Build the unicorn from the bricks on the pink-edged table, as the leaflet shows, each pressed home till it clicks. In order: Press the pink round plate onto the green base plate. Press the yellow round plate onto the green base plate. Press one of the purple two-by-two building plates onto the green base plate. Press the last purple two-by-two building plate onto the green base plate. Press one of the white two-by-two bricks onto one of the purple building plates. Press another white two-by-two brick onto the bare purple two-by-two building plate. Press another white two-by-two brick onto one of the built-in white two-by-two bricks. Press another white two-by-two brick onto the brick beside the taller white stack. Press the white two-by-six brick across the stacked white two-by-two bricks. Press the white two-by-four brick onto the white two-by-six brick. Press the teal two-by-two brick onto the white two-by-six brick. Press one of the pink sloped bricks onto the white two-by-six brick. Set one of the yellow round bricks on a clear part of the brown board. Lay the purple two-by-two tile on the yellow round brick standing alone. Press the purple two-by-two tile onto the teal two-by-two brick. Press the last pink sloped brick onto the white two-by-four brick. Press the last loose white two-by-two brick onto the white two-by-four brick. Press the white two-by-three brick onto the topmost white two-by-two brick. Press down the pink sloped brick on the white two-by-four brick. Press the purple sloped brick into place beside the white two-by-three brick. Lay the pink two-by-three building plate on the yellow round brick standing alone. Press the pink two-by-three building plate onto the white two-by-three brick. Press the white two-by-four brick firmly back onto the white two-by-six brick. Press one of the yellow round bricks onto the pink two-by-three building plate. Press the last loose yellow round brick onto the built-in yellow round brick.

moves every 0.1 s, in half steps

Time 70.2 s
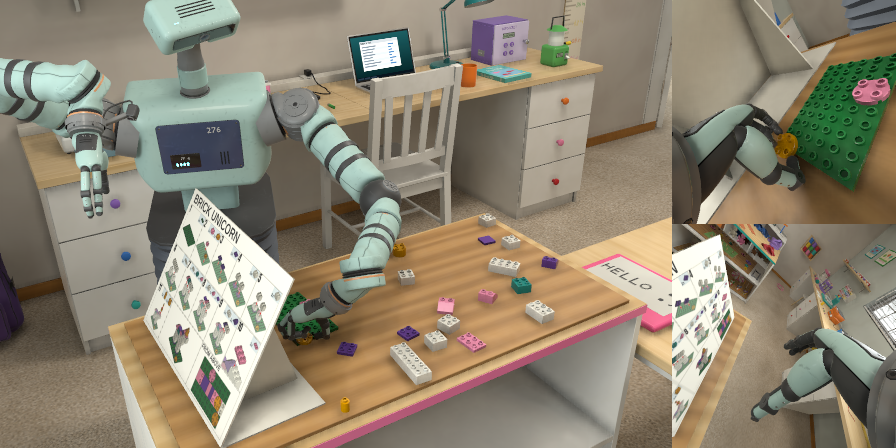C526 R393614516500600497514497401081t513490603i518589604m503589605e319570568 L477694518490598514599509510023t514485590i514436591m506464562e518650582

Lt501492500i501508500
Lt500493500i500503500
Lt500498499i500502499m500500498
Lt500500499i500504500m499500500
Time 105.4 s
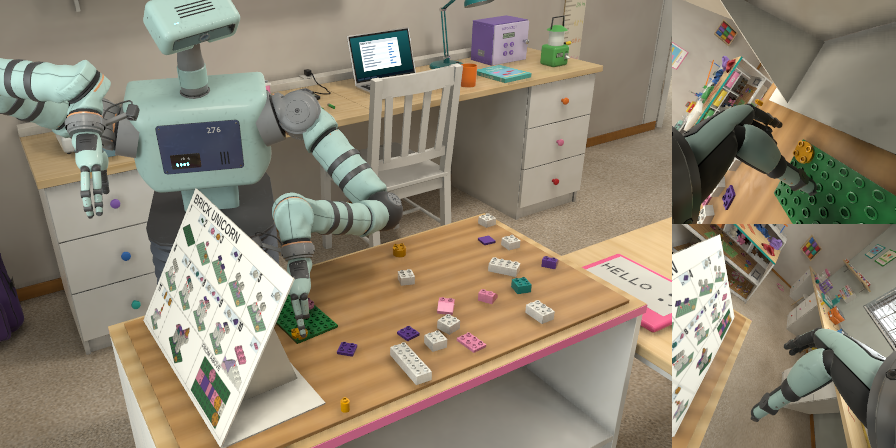C526 R393614516500600497514497401081t513490603i518589604m503589605e319570568 L475684522500600500481500598056t513507604i513413605m505464562e521663596

L518480493500510500500t500488494i500511495
L537478482500522500500t500488488i500512490
L555480472500536500500t500489488i500511487
L561484470497544500500t500489492i500510491
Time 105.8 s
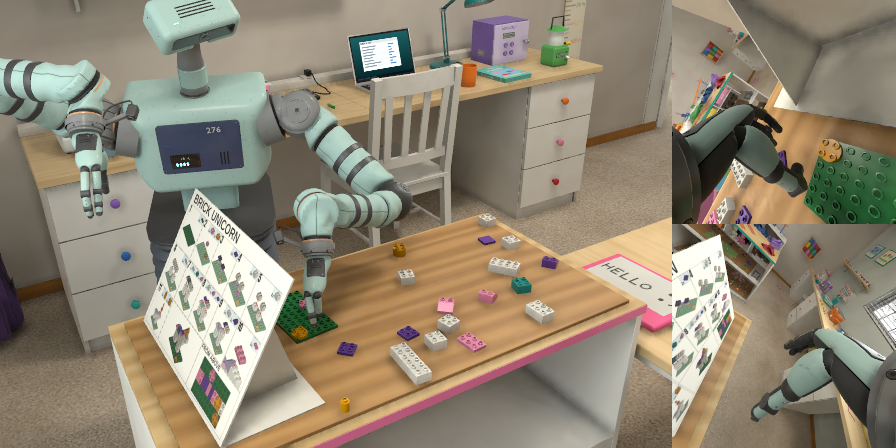C526 R393614516500600497514497401081t513490603i518589604m503589605e319570568 L484680517500600501502499600032t513491593i513430594m505464562e526658597

L562488471496546501500t500498499i500501500
L559494471496540501500t500493498i501505500m500500498
L552500475497532500500t500498499i500502499m501500500
L536506483499520498500t500491497i501510495m500500499
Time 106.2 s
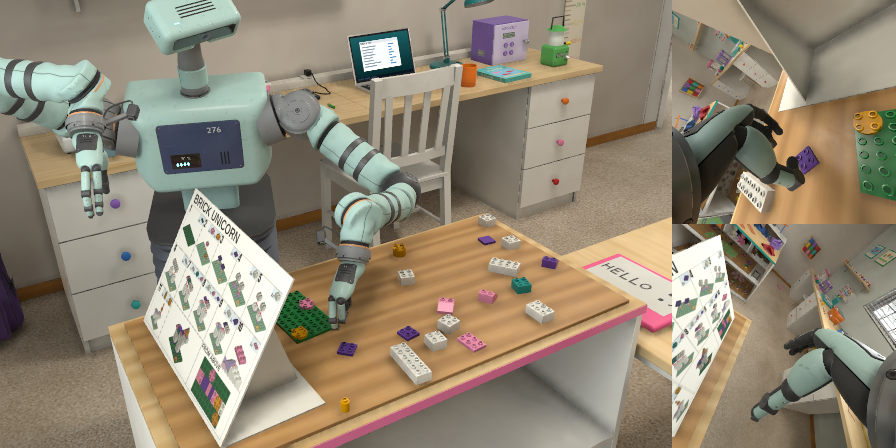C526 R393614516500600497514497401081t513490603i518589604m503589605e319570568 L497680511499600499529501596023t513485591i513435592m505464562e531653599

L518508493499510498500t500500499i500501499m500500501
L506504498t500498500i500504499m499500500
Lt500503501i499497501m500500501
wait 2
Li500499500
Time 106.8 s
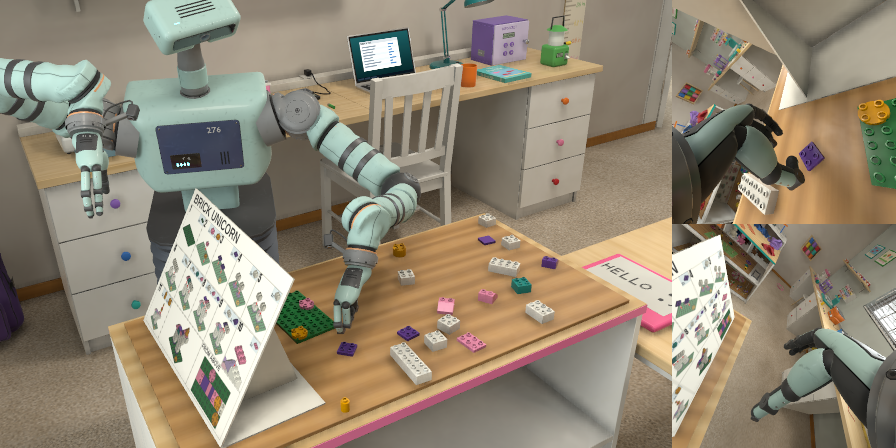C526 R393614516500600497514497401081t513490603i518589604m503589605e319570568 L498681510500600498532502595022t513485591i513436591m505464562e531653599

L498500504
L497506503
L495516504
L494534505
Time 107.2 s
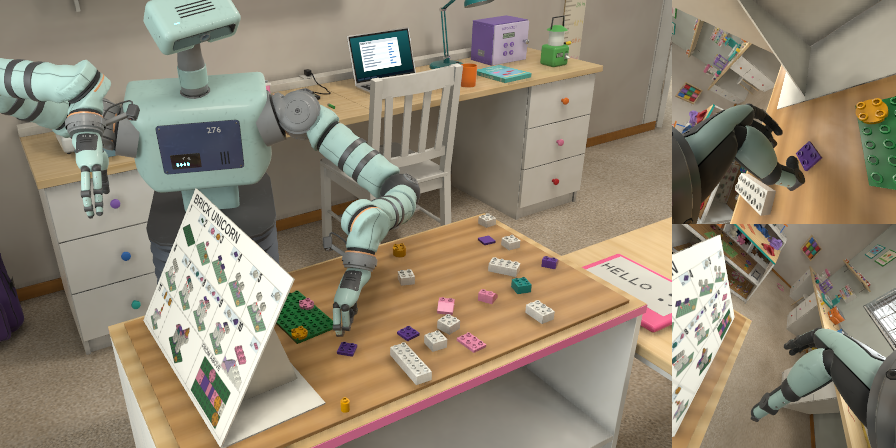C526 R393614516500600497514497401081t513490603i518589604m503589605e319570568 L498683510500600499532501595023t513485591i513436591m505464562e531654600

L493548504498498501500
L494546502
L497536503
L497524503500500500500
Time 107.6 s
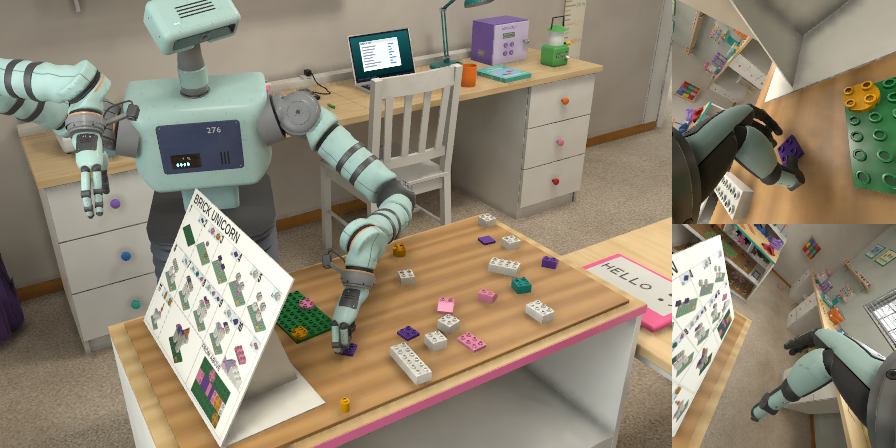C526 R393614516500600497514497401081t513490603i518589604m503589605e319570568 L497694510499600498531502595023t513485591i513436591m505464562e528659602

L497514503
hold
L500498503
Lt500497500i500503500
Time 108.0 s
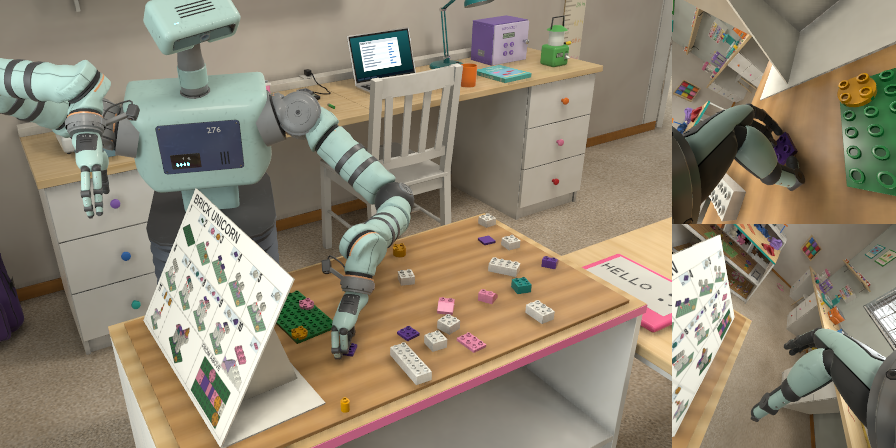C526 R393614516500600497514497401081t513490603i518589604m503589605e319570568 L496696510499600498531502595023t513485591i513436591m505464562e528660602

Lt501495500i501508500
Li501505500
Li501505500
Lt500498500i500504500
Lt500501500i500501500
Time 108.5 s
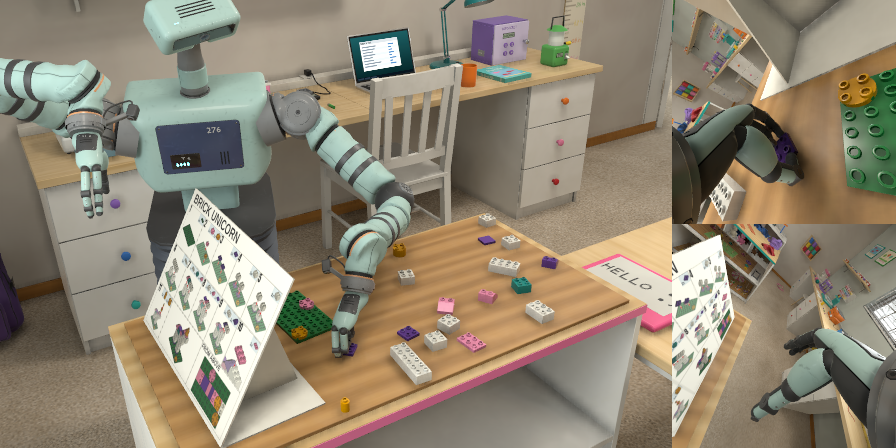C526 R393614516500600497514497401081t513490603i518589604m503589605e319570568 L496696510499600498531502595016t514481591i514442592m505464562e528660602

Lt500499499i500503499m500500499
Lt500496498i501505498m500500497
Lt500496499
L498494501t500496499m500500497
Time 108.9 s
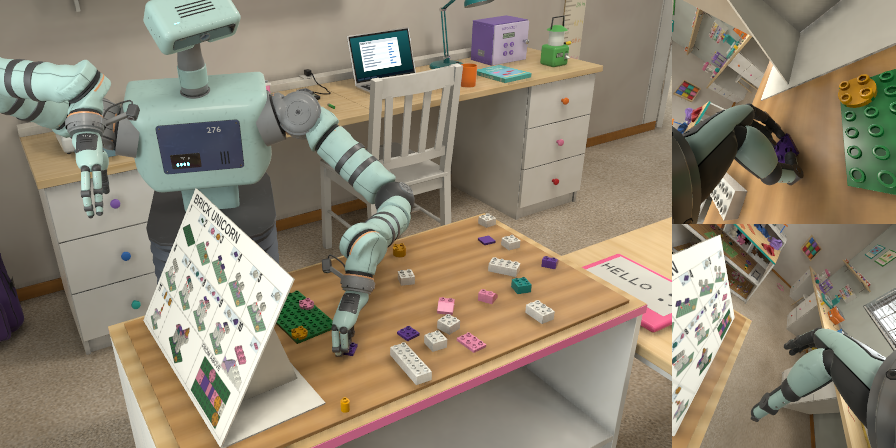C526 R393614516500600497514497401081t513490603i518589604m503589605e319570568 L497695510499600498531502595014t514480590i515444591m505463560e528660602

L498492501m500500497
L500486500t500497500i500503500
L498482501m500500497
L500482503t500501501i499499501m500500505
